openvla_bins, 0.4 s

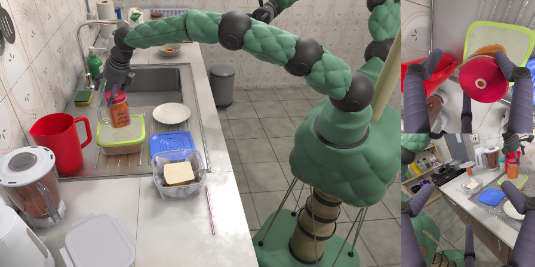R 204 -432 1206, -52 57 -63, -82 -54 19, 102. L -333 -137 1082, -43 64 64, 65 -27 71, 85. Camera 773, 2 -79 -62

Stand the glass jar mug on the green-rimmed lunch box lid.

128 128 128 128 128 128 255 128 133 133 128 128 128 188
